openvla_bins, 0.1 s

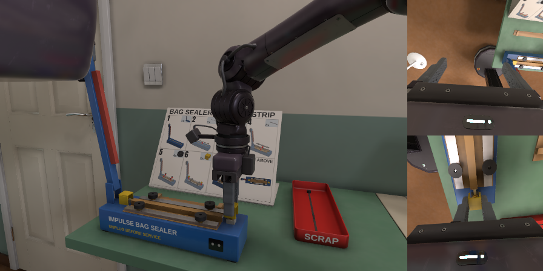R 57 148 537, 1 98 18, 35 -17 92, 23. L -387 -207 779, 0 98 18, 94 6 -33, 110. Base. Camera 341, 0 -98 -18

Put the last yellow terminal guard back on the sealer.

128 129 128 128 128 128 40 128 128 128 128 128 128 255 128 128 128
